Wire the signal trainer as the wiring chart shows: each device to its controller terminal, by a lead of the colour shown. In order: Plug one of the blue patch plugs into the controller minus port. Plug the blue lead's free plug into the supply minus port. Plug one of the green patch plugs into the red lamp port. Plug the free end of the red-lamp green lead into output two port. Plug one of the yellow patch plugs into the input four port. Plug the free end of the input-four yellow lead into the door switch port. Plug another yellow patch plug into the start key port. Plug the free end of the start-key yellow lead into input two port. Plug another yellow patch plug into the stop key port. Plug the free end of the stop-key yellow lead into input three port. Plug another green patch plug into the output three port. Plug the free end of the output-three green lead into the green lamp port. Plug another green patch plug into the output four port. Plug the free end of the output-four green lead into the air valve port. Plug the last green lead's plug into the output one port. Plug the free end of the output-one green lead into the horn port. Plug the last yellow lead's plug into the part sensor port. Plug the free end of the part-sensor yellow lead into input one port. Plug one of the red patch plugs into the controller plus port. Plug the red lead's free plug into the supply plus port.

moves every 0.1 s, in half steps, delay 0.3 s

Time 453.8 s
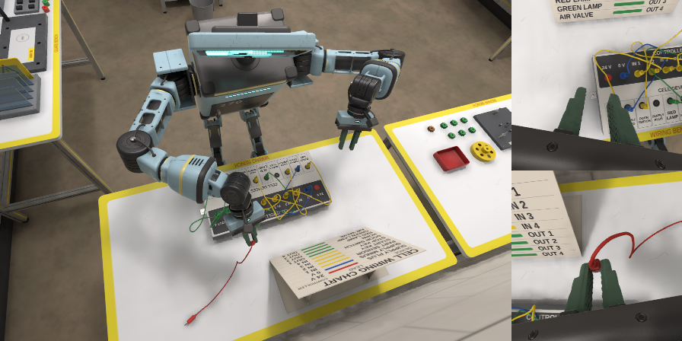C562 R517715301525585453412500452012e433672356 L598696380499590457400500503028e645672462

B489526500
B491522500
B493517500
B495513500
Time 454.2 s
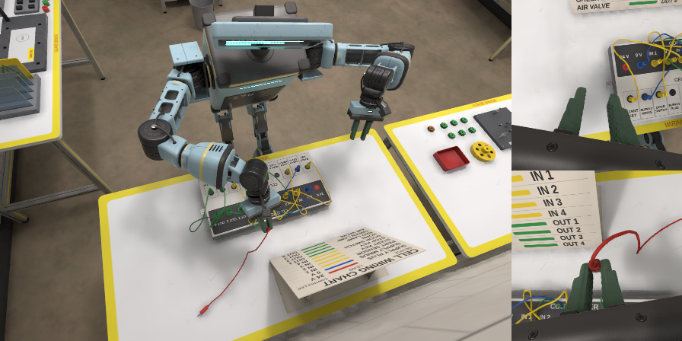C562 R527715310525585453412500452012e442672364 L608696389499590457400500503028e654672470

B497508500
hold
hold
hold
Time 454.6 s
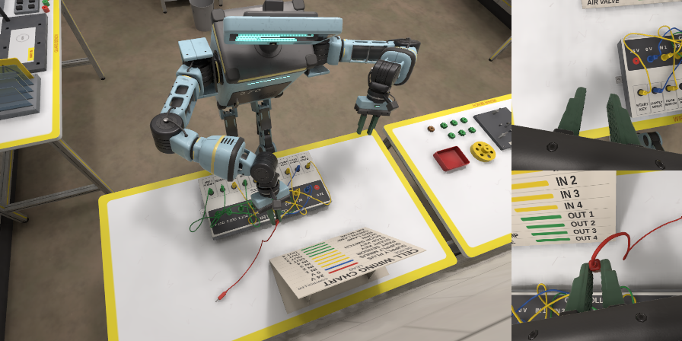C562 R534715316525585453412500452012e448672369 L615696395499590457400500503028e660672476

hold
hold
hold
hold
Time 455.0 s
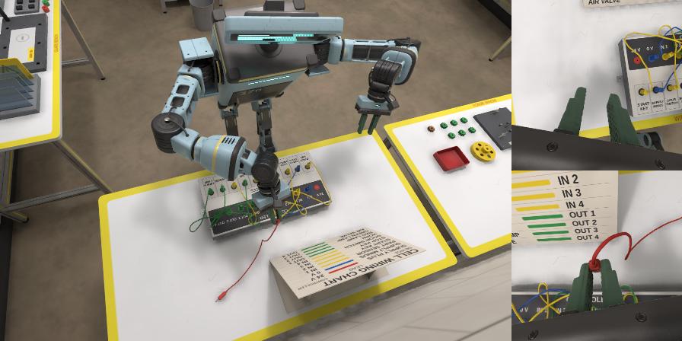C562 R534716316525585453412500452012e449672370 L615696395499590457400500503028e661672476

hold
R506500506500498500500
R515502513
R522504517498496499500
R527504521498494499500
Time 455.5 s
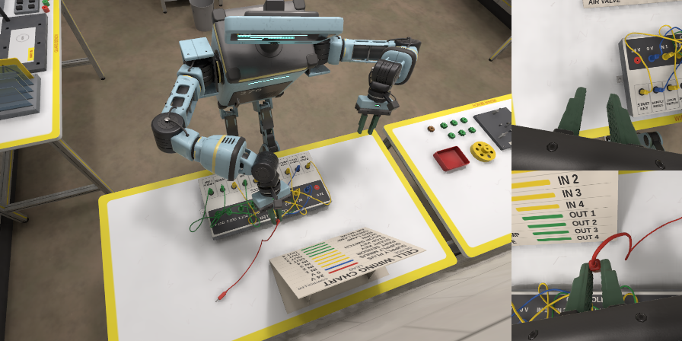C562 R534716316525585453412500452012e449672370 L615696395499590457400500503028e661672476

R531504527498494499500
R536504531499494497500
R542506534499492497500
R545506536498492499500
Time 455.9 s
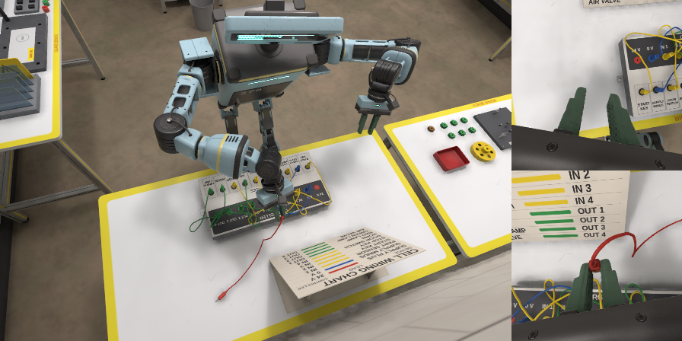C562 R539716320527584453414500449012e452673369 L615696395499590457400500503028e661672476

R545506536498492499500
R547506538499490497500
R544506539499490497500
R544508539498492499500
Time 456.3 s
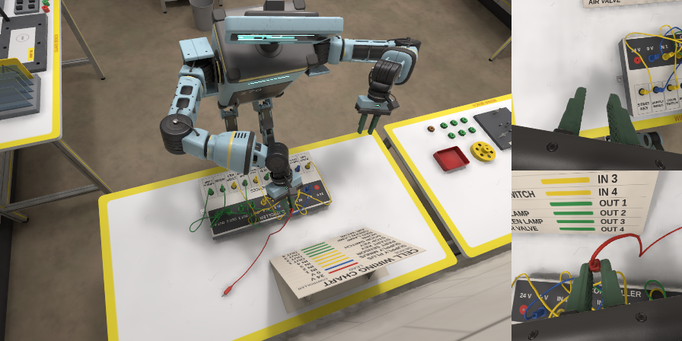C562 R547717326530583454416500445012e456673369 L615696395499590457400500503028e661672476

R543508541498492499500
R543508543498492499500
R540508544499494497500
R538510544499494497500
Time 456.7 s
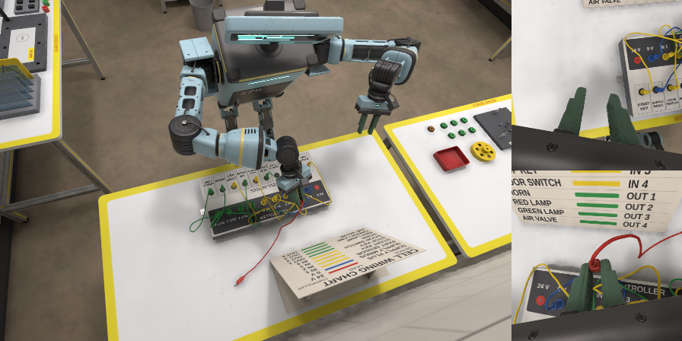C562 R559719336534582455421500439012e464674369 L615696395499590457400500503028e661672476

R536510545500494500500
R535510547500494500500
R535510547498494499500e532494506
R535512547498494499500
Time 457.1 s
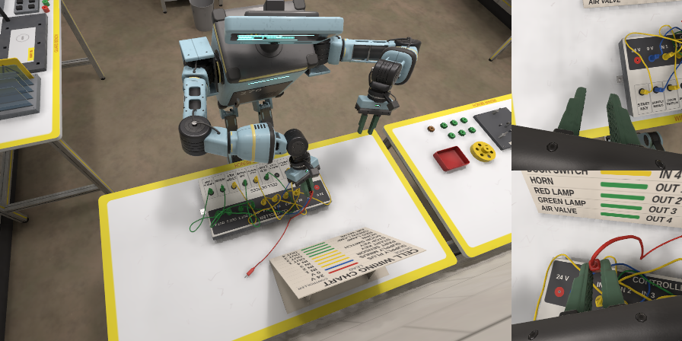C562 R567721346538581456424500435012e471674369 L615696395499590457400500503028e661672476

R533514546
R530522545500496500500
R524530537
R515536526
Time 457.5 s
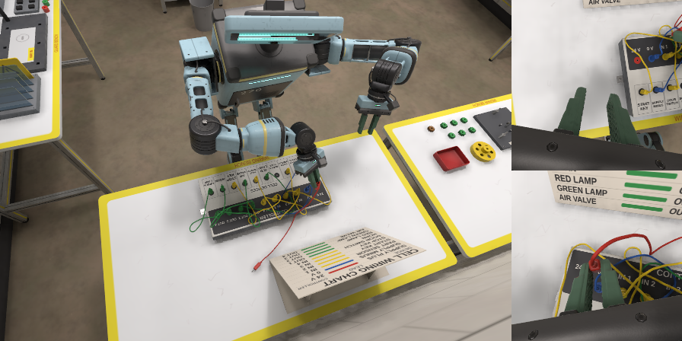C562 R574723355539581457426500432012e476674370 L615696395499590457400500503028e661672476

R510538516
R505536510
R501532504
R499526502
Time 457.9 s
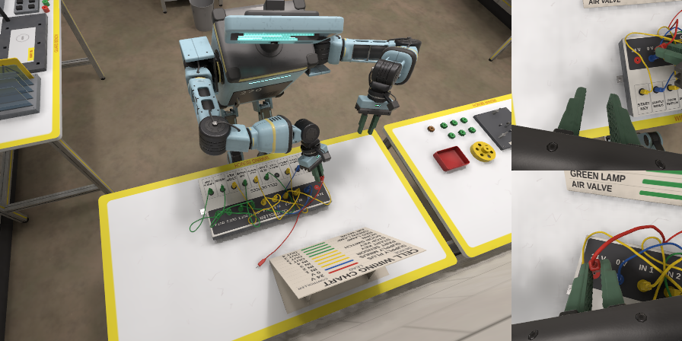C562 R579729362540581457427500431012e482677371 L615696395499590457400500503028e661672476

R500518500
R500512500
hold
hold
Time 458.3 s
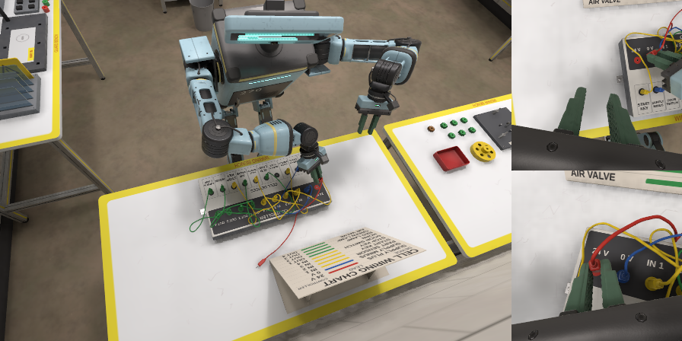C562 R580736364540581457427500431012e483680371 L615696395499590457400500503028e661672476

hold
R504508501
R506514502
R508518502
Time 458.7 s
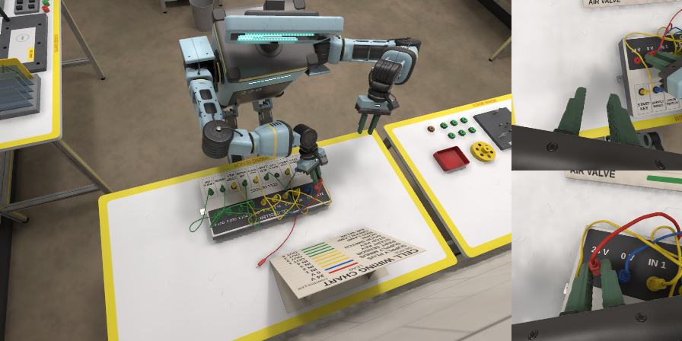C562 R580738364540581457427500431012e484681371 L615696395499590457400500503028e661672476

R510518503
R508514502
R504508501
hold
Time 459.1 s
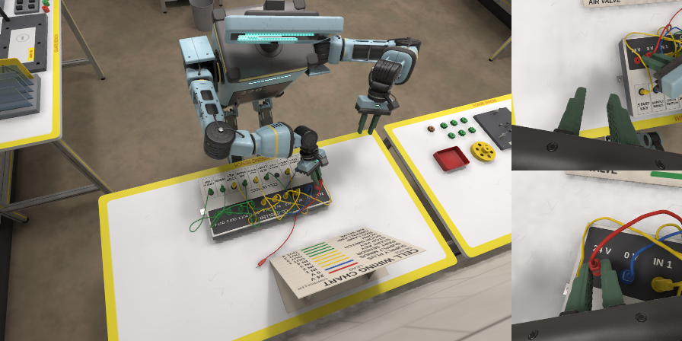C562 R581741364540581457427500431012e485683372 L615696395499590457400500503028e661672476

R499502502
hold
hold
R501506498
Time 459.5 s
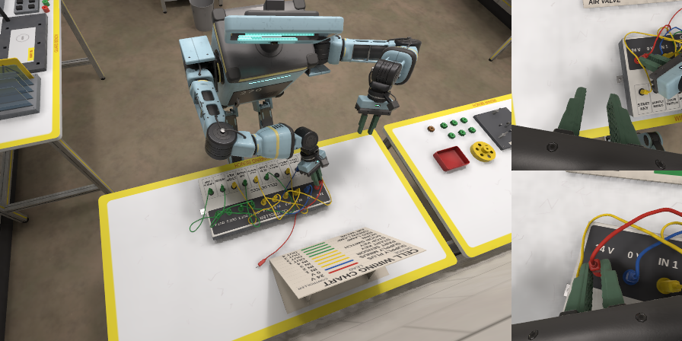C562 R582743365540581457427500431012e486684372 L615696395499590457400500503028e661672476

R501510498
R500510500
R502508501
R502506501
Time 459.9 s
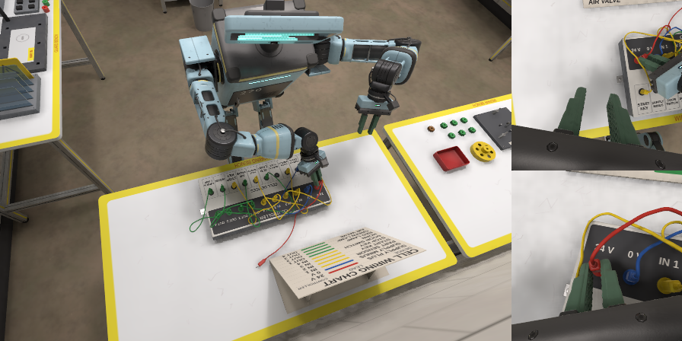C562 R582744364540581457427500431012e486685372 L615696395499590457400500503028e661672476

R500506500
R498506499
R498506499
R500506500
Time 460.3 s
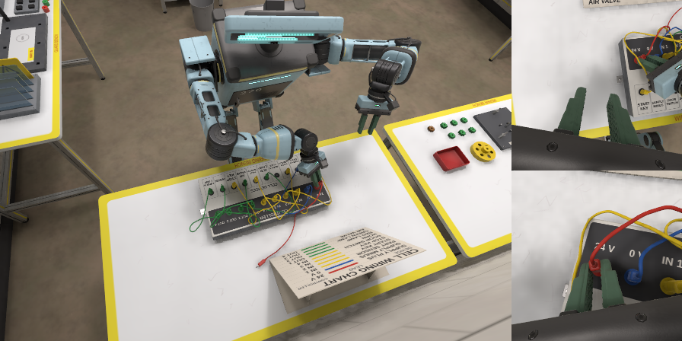C562 R582745365540581457427500431012e486686372 L615696395499590457400500503028e661672476

R500506500
R500506500500500500500
hold
hold
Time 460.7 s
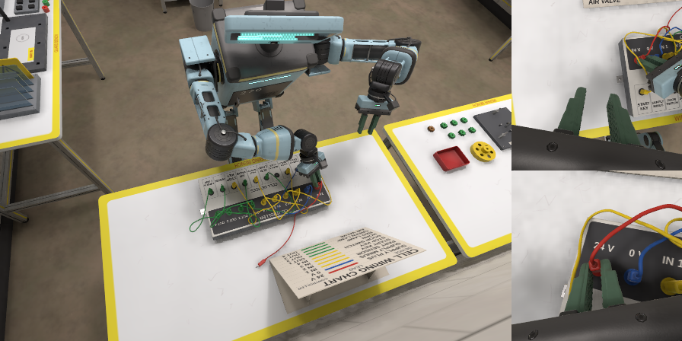C562 R582746365540581457427500431012e486686372 L615696395499590457400500503028e661672476

hold
R500506500
R500510500
R500514500
R500518500
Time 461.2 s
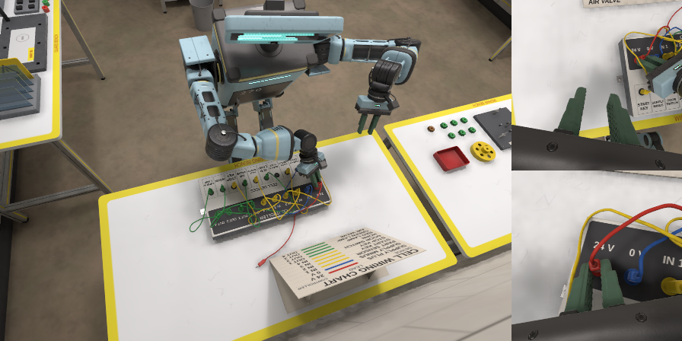C562 R582746365541581457427500431012e486687372 L615696395499590457400500503028e661672476

R500520500
R500524500
R500522500
R500524500
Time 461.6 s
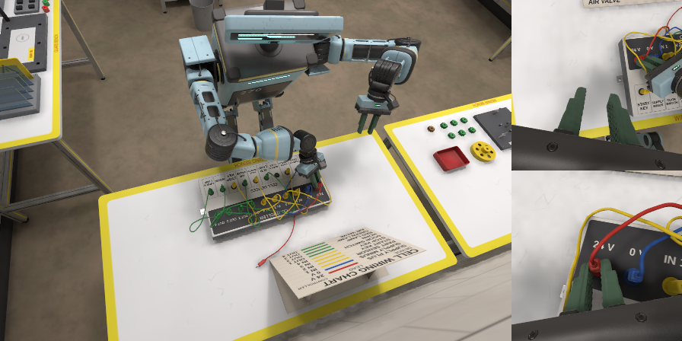C562 R582748365541580457427500431012e486687372 L615696395499590457400500503028e661672476

hold
hold
R500516500
R500506500503500503516
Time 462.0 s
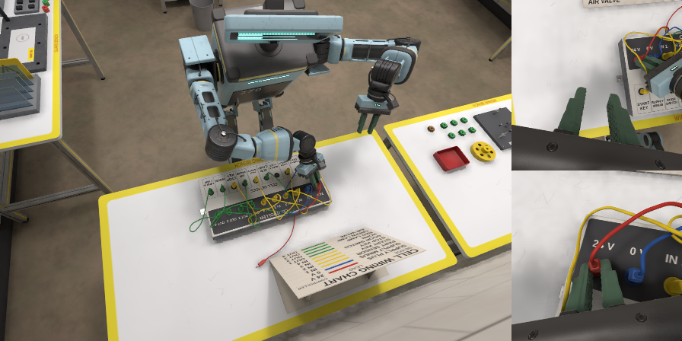C562 R582748365541580456427500431012e486688372 L615696395499590457400500503028e661672476

hold
R500504500
hold
hold
hold
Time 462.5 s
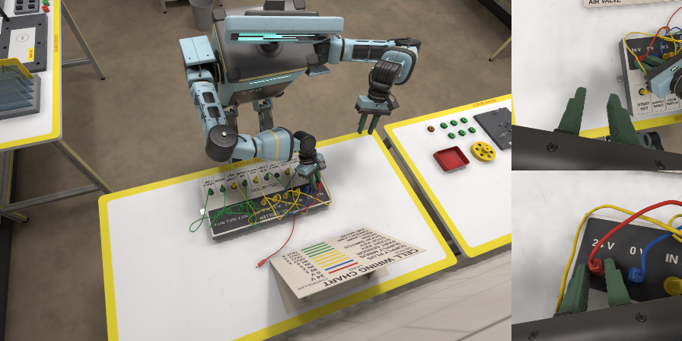C562 R582749365540581457427500431027e487688372 L615697395499590457400500503028e661672476

R497486503
R493472508
R487458513
R484450516
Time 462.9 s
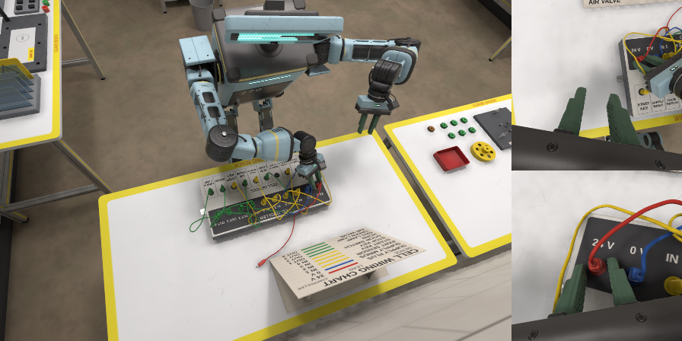C562 R582749365540581457427500431028e487688372 L615696395499590457400500503028e661672476

R482438511502502501500
R481428507504506501500
R480424496506514500500
R481428486508520501500
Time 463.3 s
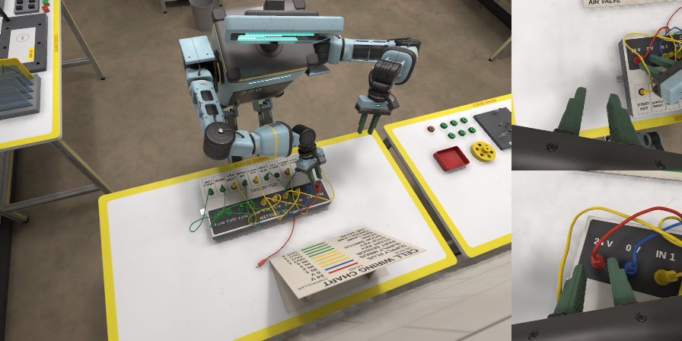C562 R580740367541581457427500431028e484683371 L615696395499590457400500503028e661672476

R479450481510526501500
R475470479513530500500
R475482479513530500500
R475484479513532500500
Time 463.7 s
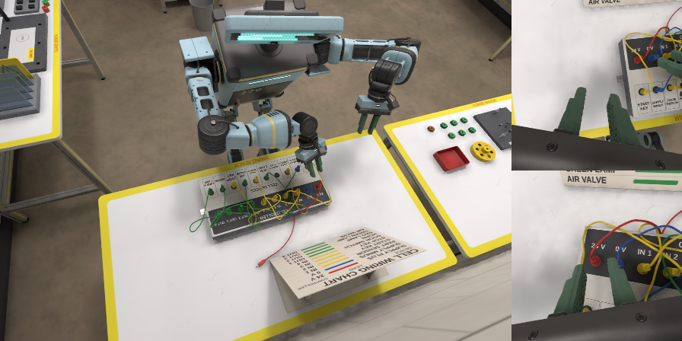C562 R575723366535583457420503440028e481673371 L615696395499590457400500503028e661672476

R474488481513532500500
R474488481513532500500
R474490481512532502500
R476490482512532502500
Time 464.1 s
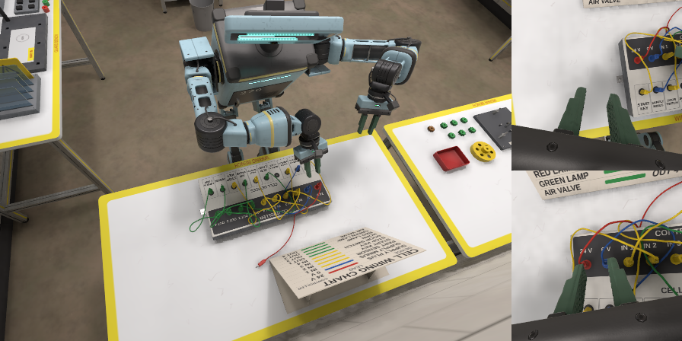C562 R570719362527587458409508459028e480672371 L615696395499590457400500503028e661672476

R476492482513530500500
R474492481513530500500
R474492481513532500500
R476492482513532500500
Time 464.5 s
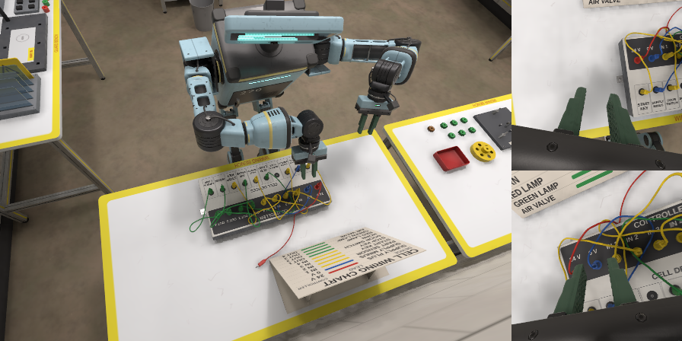C562 R565717358516591461402510483028e479671371 L615696395499590457400500503028e661672476

R476492482515532500500
R476492482515532500500
R476492482513532500500
R476492482513530500500
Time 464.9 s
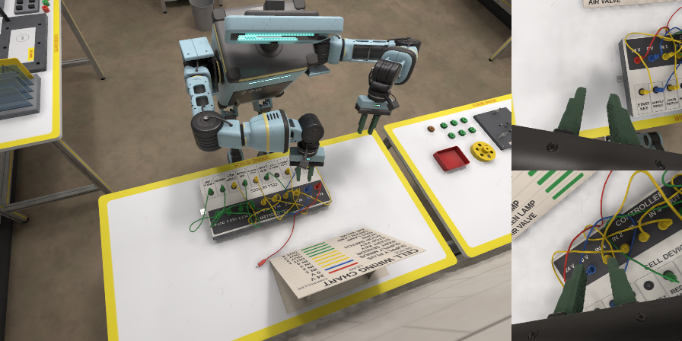C562 R559715354508594467401511507028e478670371 L615696395499590457400500503028e661672476

R476492482511530499500
R476494482511532499500
R478494483511532497500
R479496481510532495500
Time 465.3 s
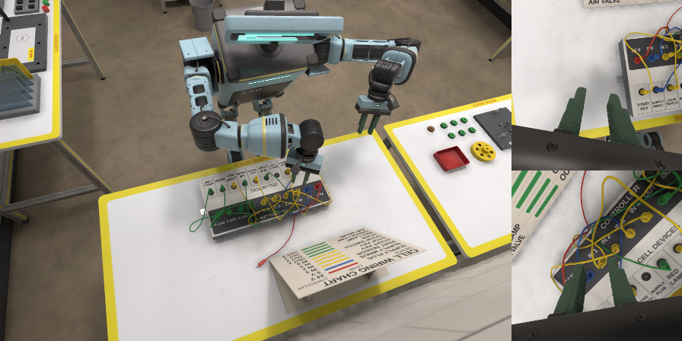C562 R554713350502597476406509532028e477670371 L615696395499590457400500503028e661672476

R479498481508532494500
R479498481508530494500
R487498487505518497500
R497500495502506501500
